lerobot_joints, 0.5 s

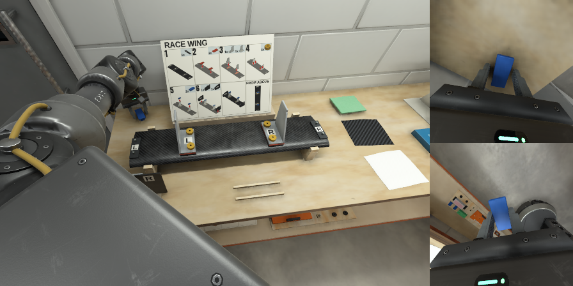R joints 77 56 -96 80 -72 -4 7, 510 -491 65, 0 0 -100, -96 -28 0, 31. L joints 69 48 -133 17 -47 47 150, 462 736 19, 0 0 -100, -92 40 0, 48. Torso joints 816. Base. Head 36 52. Camera 111 45 685, 50 36 -79, 59 -81 0
{"right_j1.pos": 77.1, "right_j2.pos": 56.3, "right_j3.pos": -96.4, "right_j4.pos": 79.6, "right_j5.pos": -71.9, "right_j6.pos": -4.1, "right_j7.pos": 6.9, "right_grip.pos": 28, "left_j1.pos": 69.3, "left_j2.pos": 48.1, "left_j3.pos": -133.3, "left_j4.pos": 16.7, "left_j5.pos": -47.3, "left_j6.pos": 47.0, "left_j7.pos": 149.9, "left_grip.pos": 44, "t1.pos": 816.0, "forward.pos": 0.0, "left.pos": 0.0, "turn_left.pos": 0.0, "pan.pos": 36.4, "tilt.pos": 52.0}

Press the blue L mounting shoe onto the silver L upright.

{"right_j1.pos": 77.1, "right_j2.pos": 56.3, "right_j3.pos": -96.4, "right_j4.pos": 79.5, "right_j5.pos": -71.9, "right_j6.pos": -4.1, "right_j7.pos": 6.9, "right_grip.pos": 1, "left_j1.pos": 69.0, "left_j2.pos": 47.8, "left_j3.pos": -134.9, "left_j4.pos": 16.3, "left_j5.pos": -45.8, "left_j6.pos": 48.4, "left_j7.pos": 151.4, "left_grip.pos": 9, "t1.pos": 816.0, "forward.pos": 0.1, "left.pos": 0.0, "turn_left.pos": 0.0, "pan.pos": 36.3, "tilt.pos": 52.0}
